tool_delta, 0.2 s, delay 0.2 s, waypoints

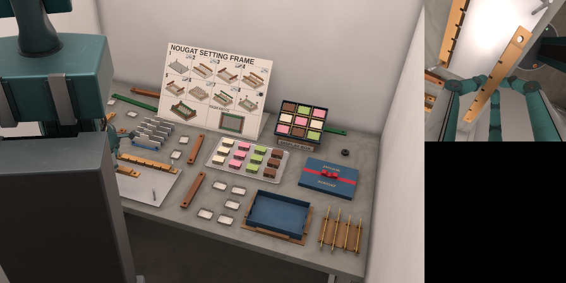R -333 914 997, -1 100 0, -36 0 -93, 22, tips 0 -25 153, 14 8 149, -14 8 149. Base. Camera 1012, 0 63 78, 100 0 0

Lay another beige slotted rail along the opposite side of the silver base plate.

R538507501500501502485t500514495i493496496m507496496 B500500500
